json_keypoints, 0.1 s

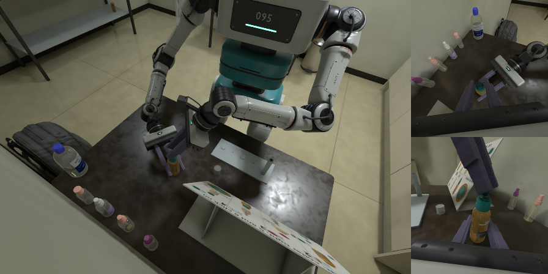R 538 -123 37, 58 76 -31, 80 -61 0, 41. L 526 -140 143, 27 -50 -82, -88 -47 0, 29. Base. Camera 828 73 695, -58 -19 -79, -38 92 6
{"right": {"points": [468.9, -213.6, 73.9, 513.8, -104.3, 36.7, 562.3, -141.4, 36.6]}, "left": {"points": [493.3, -79.7, 241.5, 504.2, -151.3, 142.8, 547.3, -128.5, 143.0]}, "base": [0.0, 0.0, 0.000]}

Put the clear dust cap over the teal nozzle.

{"right": {"points": [469.0, -213.5, 73.9, 516.2, -106.1, 36.6, 560.0, -139.6, 36.5]}, "left": {"points": [490.5, -74.0, 258.5, 491.2, -151.0, 159.7, 554.6, -117.5, 160.1]}, "base": [-0.2, 0.0, 0.000]}
